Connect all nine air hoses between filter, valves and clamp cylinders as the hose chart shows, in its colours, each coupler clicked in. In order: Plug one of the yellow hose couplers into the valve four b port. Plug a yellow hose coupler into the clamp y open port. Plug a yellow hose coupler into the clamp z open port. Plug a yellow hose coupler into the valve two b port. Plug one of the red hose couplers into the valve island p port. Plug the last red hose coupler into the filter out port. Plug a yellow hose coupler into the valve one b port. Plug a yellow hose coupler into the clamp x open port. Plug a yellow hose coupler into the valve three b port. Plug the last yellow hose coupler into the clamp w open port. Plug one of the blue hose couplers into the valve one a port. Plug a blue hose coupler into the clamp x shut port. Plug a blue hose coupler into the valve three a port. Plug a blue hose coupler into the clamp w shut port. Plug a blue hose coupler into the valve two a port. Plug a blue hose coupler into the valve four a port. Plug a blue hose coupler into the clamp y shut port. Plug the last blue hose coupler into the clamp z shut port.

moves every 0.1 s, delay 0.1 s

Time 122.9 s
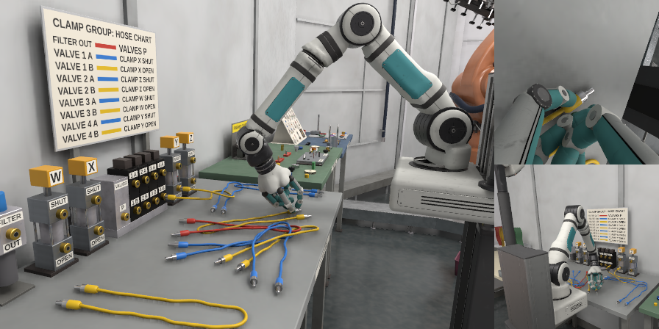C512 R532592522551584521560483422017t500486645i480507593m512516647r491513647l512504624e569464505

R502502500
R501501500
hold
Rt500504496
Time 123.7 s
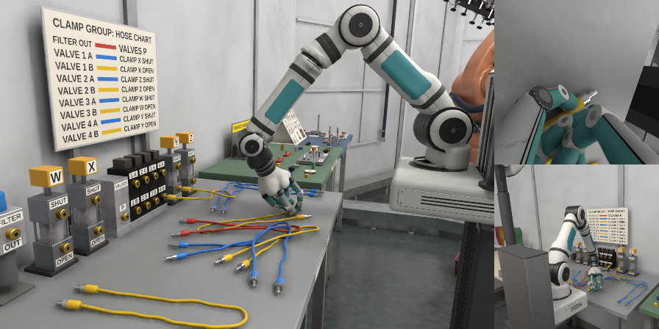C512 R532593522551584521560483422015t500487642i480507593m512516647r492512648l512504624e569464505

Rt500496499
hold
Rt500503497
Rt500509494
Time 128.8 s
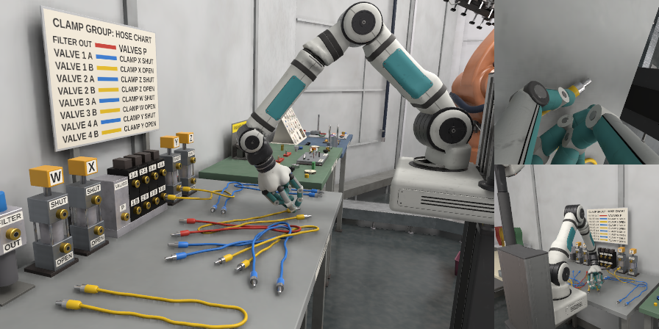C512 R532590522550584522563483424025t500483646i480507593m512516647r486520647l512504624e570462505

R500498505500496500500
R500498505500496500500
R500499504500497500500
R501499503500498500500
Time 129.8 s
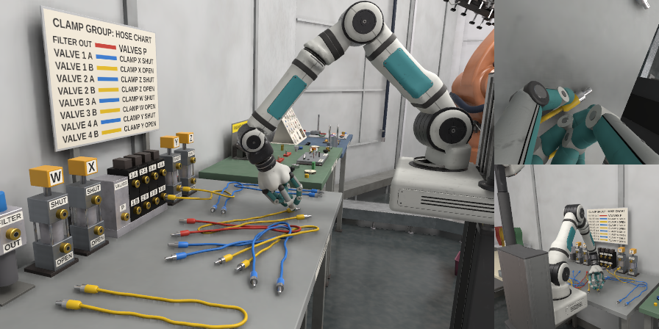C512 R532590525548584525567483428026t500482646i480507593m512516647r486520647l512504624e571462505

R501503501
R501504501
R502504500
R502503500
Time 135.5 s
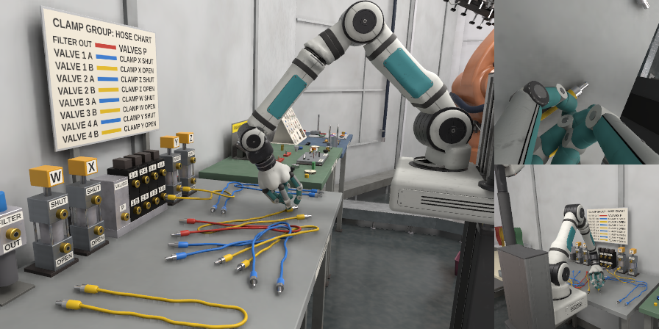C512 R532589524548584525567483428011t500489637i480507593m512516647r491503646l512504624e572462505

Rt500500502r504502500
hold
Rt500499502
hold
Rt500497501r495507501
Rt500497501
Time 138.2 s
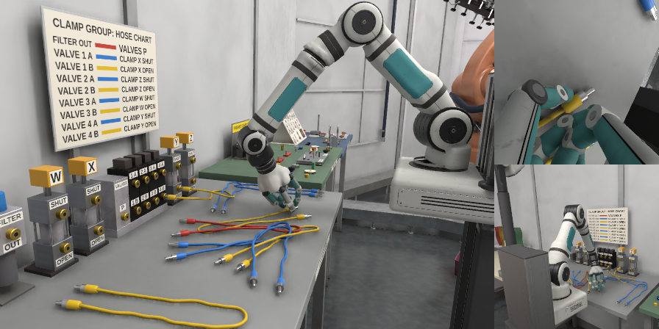C512 R531592525546584529573483434026t500480647i480507593m512516647r487518646l512504624e570463504

R501502501
hold
hold
hold
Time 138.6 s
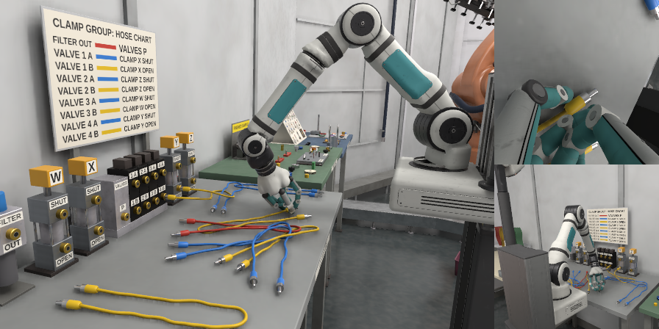C512 R531593525546584529573483434026t500480647i480507593m512516647r487518646l512504624e569463505

R502500500
R503500499
R503500499
Rt500501499
hold
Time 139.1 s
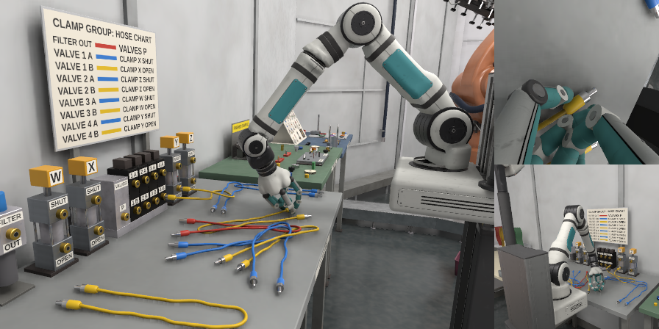C512 R531593525546584529573483434024t500481645i480507593m512516647r487518646l512504624e570463504

Rt500502498
Rt500499500r499500501
Rt500498501
Rt500504502r504493500
Rr504493500
Rt500508500r504492500
Rt500508499r504495499
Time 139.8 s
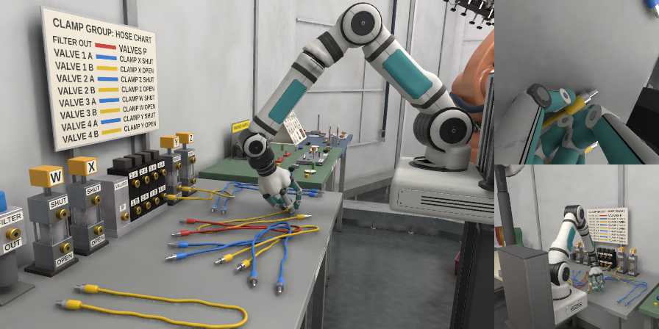C512 R531593525546584529573483434017t500486647i480507593m512516647r491512647l512504624e570463504

Rt500508498
hold
Rt500507494r502495497
Rt500500497r502493495
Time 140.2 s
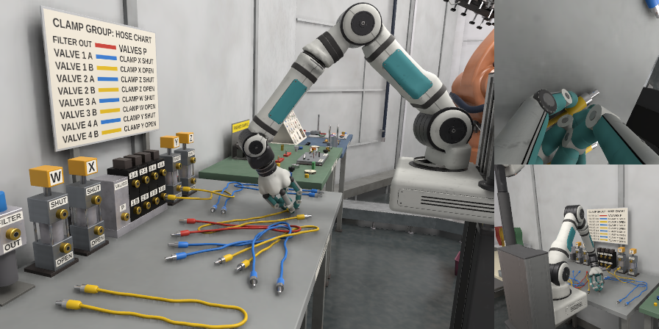C512 R531593525546584529573483434015t500489647i480507593m512516647r492513648l512504624e570463504

Rt500494500r502492495
Rt500492500r502490494
Rt500495499
hold
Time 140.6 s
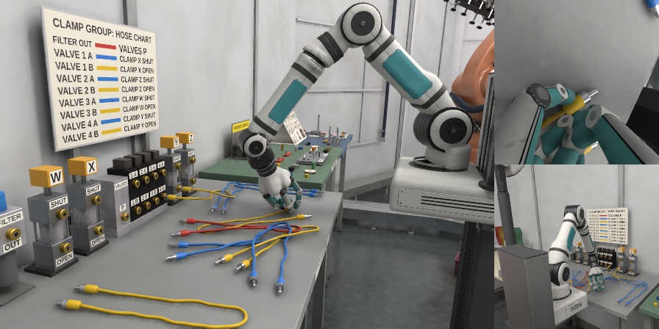C512 R531593525546584529573483434017t500481646i480507593m512516647r492507644l512504624e570463504

hold
hold
hold
R501500501
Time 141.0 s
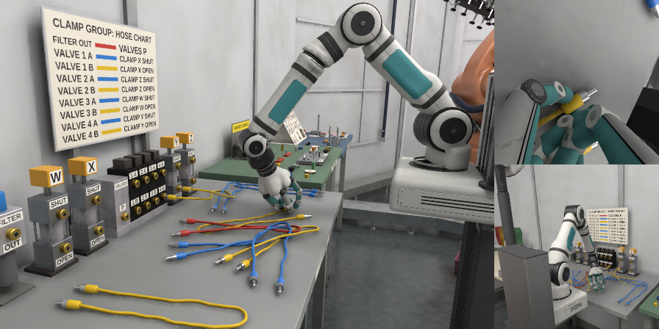C512 R531593525546584529573483434018t500480646i480507593m512516647r492506643l512504624e570463504

hold
Rt500513498r499507505
Rt500519495r500510505
Rt500520493r501512505
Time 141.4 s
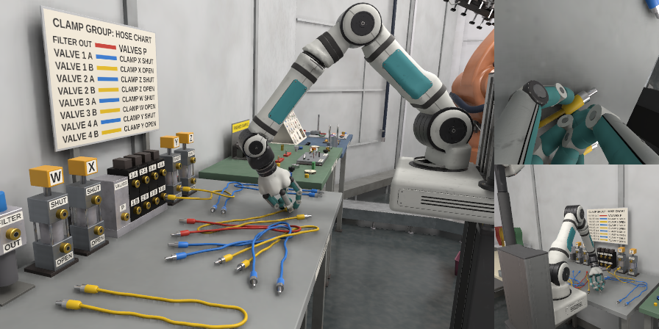C512 R531593525546584529573483434016t500488646i480507593m512516647r492513647l512504624e569463504

Rt500523485r500508503
Rt500511492r499499501
Rt500496500r498488497
Rt500486504m499498499
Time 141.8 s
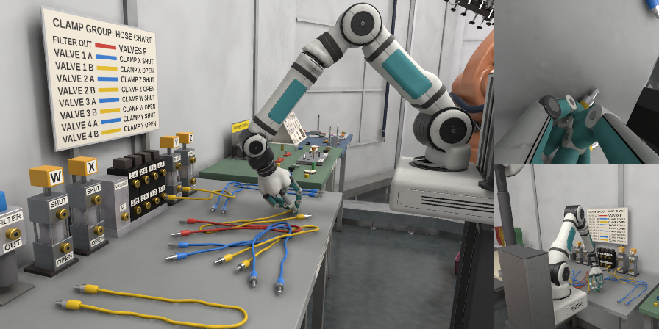C512 R531593525546584529573483434015t500499640i480507593m512517647r493523650l512504624e569463504

Rt500486504
Rt500486503r498492498
Rt500486502r498494499
Rt500494500m500500501r498495499
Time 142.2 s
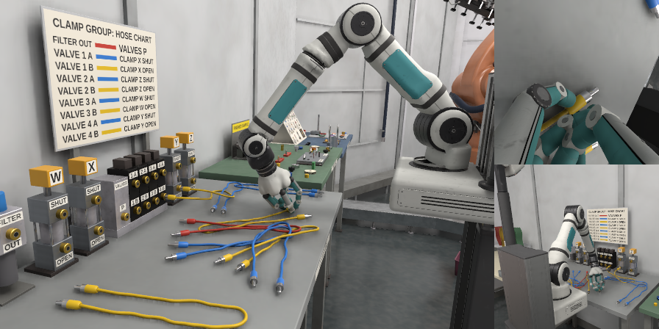C512 R531593525546584529573483434018t500482644i480507593m512516646r492511647l512504624e569463504

Rt500510494r498495498
Rt500515494r498496499
Rt500513496
Rt500518490
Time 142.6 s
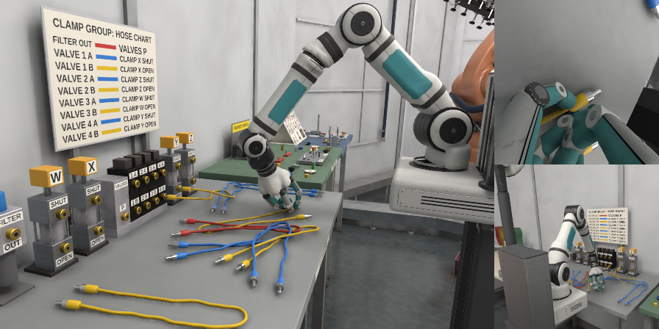C512 R531593525546584529573483434014t500487641i480507593m512516647r491508646l512504624e569463504

Rt500519487
Rt500519488
Rt500509491m500500499
Rt500498501
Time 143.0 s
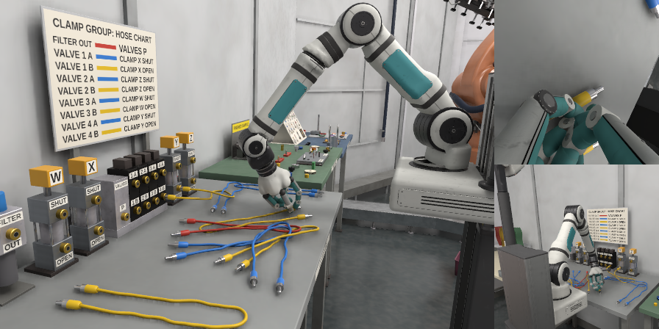C512 R531593525546584529573483434005t500500635i480507593m512516647r491508646l513506623e569463504

Rt500494504
Rt500494505
Rt500495504
Rt500494504
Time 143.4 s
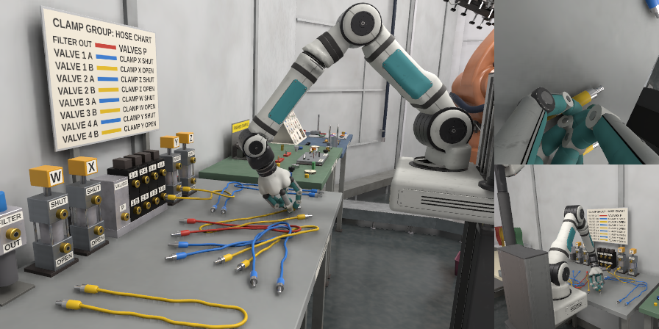C512 R531593525546584529573483434007t500496638i480507593m512516646r491506646l512504624e569463504

Rt500493503
R501500501t500492503
hold
Rt500496503
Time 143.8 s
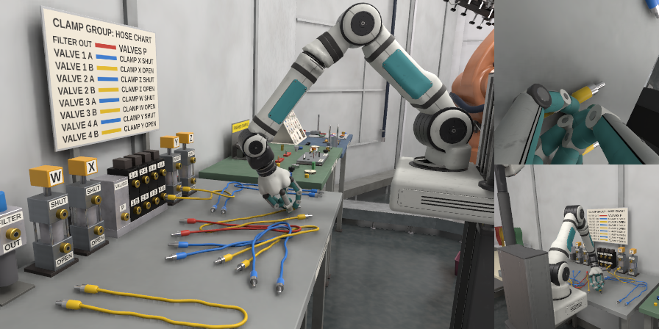C512 R531593525546584529573483434011t500490639i480507593m512516646r490505645l512504624e569463504

Rt500500502
Rt500506495
hold
Rt500504496
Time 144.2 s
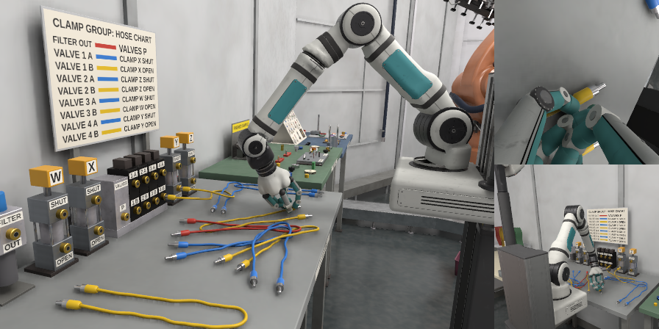C512 R531593525546584529573483434008t500494636i480507593m512516646r491505645l512504624e569463504

Rt500501499
Rt500500501
Rt500499501
Rt500499502
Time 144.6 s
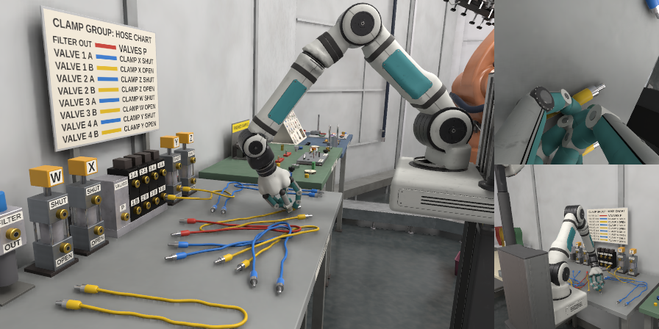C512 R531593525546584529573483434008t500494637i480507593m512516646r491505645l512504624e569463504

hold
hold
Rt500500501
hold
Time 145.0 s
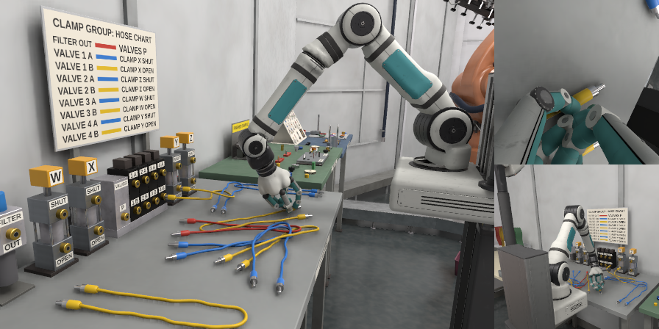C512 R531593525546584529573483434008t500493639i480507593m512516646r491505645l512504624e569463504

hold
Rt500500499
Rt500500497
hold
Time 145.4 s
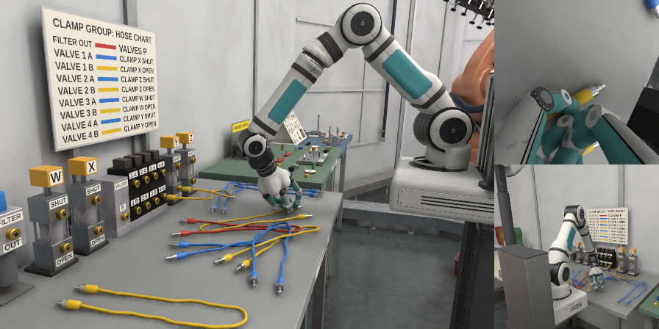C512 R531593525546584529573483434008t500494638i480507593m512516646r491505645l512504624e569463504

Rt500499501
Rt500499503
Rt500499504
Rt500499503
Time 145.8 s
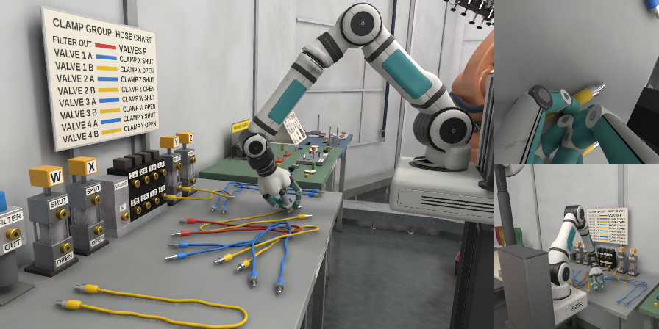C512 R531593525546584529573483434008t500493639i480507593m512516646r491505645l512504624e569463504

hold
hold
Rt500498501
Rt500497499
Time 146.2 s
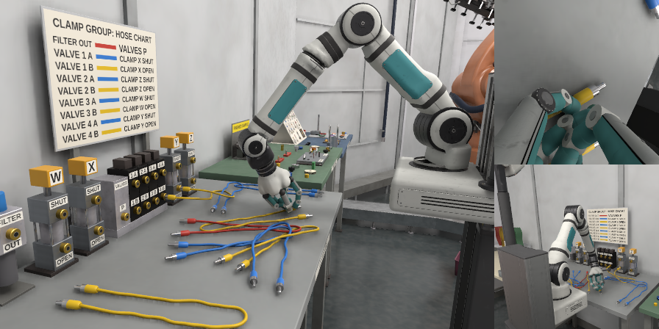C512 R531593525546584529573483434009t500493640i480507593m512516646r491505645l512504624e569463504

Rt500486503r498509501
Rt500486503r501511501
Rt500486502r503513500
Rt500487501r497509500
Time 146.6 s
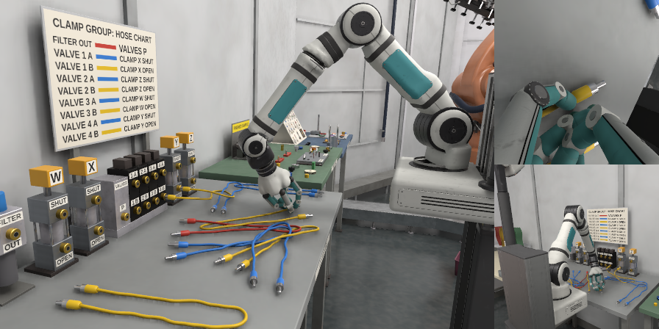C512 R531593525546584529573483434020t500483640i480507593m512516646r492515646l512504624e569463504

Rt500487501r495505501
Rt500491500r495501501
Rt500501497
Rt500512493
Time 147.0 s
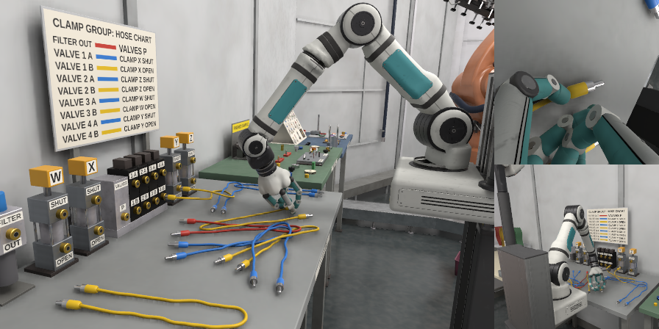C512 R531593525546584529573483434028t500476637i480507593m512516646r487519646l512504624e569463504

Rt500513502
Rt500509506r499499501
Rt500503505r497499501
Rt500496505r496498501
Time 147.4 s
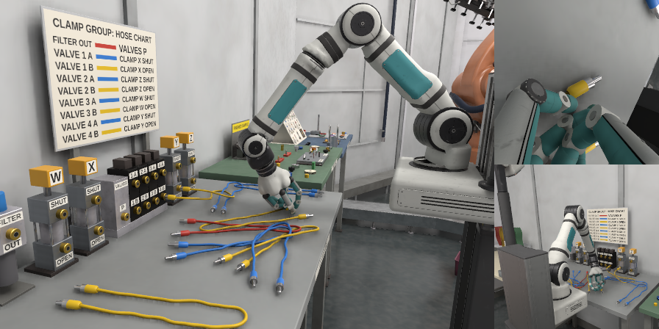C512 R531593525546584529573483434019t500488641i480507593m512516646r488518646l512504624e569463504

Rt500488507r495498502
Rt500486507r494498501
Rt500488503r493499501
R501499501t500491499
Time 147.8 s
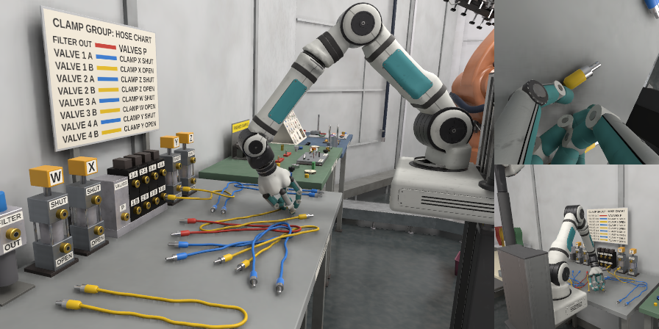C512 R531593525546584529573483434026t500478646i480507593m512516646r487517647l512504624e569463504

Rr494501500
R501498500t500502496r496502500
Rt500507499r498504500
Rt500506501r502504501
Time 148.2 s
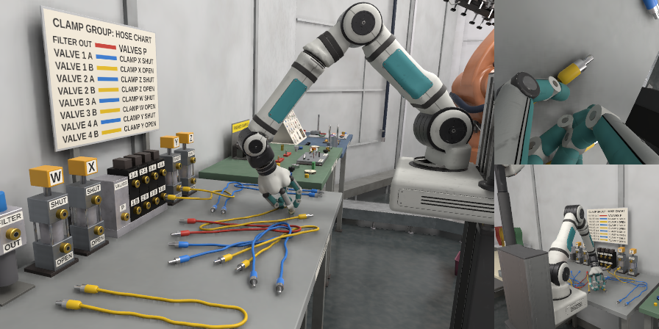C512 R531592525546584529573483434029t500477642i480507593m512516646r482518647l512504624e570463504

Rt500504502r504501500
Rt500501502
Rt500500502r502498499
Rr501498500
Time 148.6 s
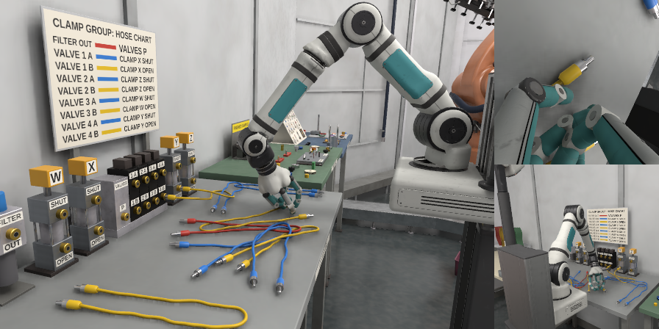C512 R531592525546584529573483434026t500480645i480507593m512516646r486519647l512504624e570463504

Rt500500501
hold
hold
R501497501
R501495501
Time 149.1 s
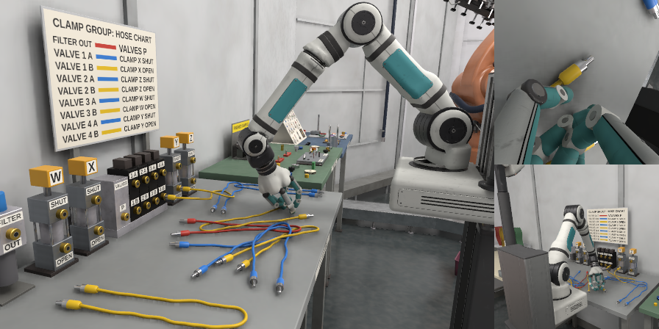C512 R531592525546584529573483434025t500480646i480507593m512516646r487518647l512504624e570463504

R501492500
R501491501500499500500
R500492504500497500500
R500494508500496500500
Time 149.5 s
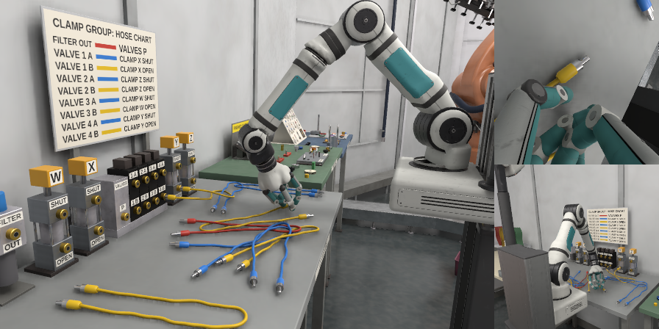C512 R531589525546584529573483434025t500480646i480507593m512516646r487518647l512504624e571462504

R499497512500495500500
R498498514501493500500
R498499513501492500500
R498500512500493501500
